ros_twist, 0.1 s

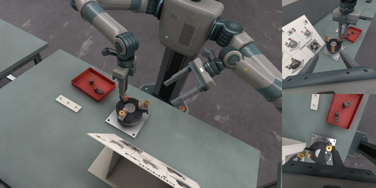R 593 -55 145, 0 0 -100, -99 -14 0, 24. L 547 149 234, 50 -52 -69, -72 -70 1, 90. Base. Camera 1063 237 805, -58 -25 -77, -52 84 12

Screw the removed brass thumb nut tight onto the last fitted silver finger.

right_twist: {linear: {x: 0.003, y: 0.005, z: 0.000}, angular: {x: 0.00, y: 0.00, z: 0.00}}
right_gripper: {position: 0.034}
left_twist: {linear: {x: 0.000, y: 0.000, z: 0.000}, angular: {x: 0.00, y: 0.00, z: 0.00}}
left_gripper: {position: 0.090}
cmd_vel: {linear: {x: 0.000, y: 0.000}, angular: {z: 0.00}}
